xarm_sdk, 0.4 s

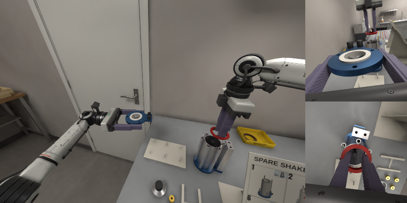R 456 -290 226, 0 0 -100, -96 28 0, 26. L 563 38 216, -6 -100 0, -100 6 1, 100. Base. Camera 161 -4 536, 87 -4 -48, -4 -100 0
right.set_servo_cartesian([456.4, -290.4, 225.9, 180.0, -0.1, -106.4])
right.set_gripper_position(171)
left.set_servo_cartesian([563.5, 38.1, 216.4, 126.5, -89.6, -39.8])
left.set_gripper_position(667)
base.move(0.0, 0.0, 0.0)

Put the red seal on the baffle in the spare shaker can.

right.set_servo_cartesian([473.3, -266.9, 225.6, 179.8, -0.3, -103.2])
right.set_gripper_position(198)
left.set_servo_cartesian([563.6, 40.6, 216.4, 122.7, -89.6, -36.0])
left.set_gripper_position(601)
base.move(-2.6, 0.0, -2.5)
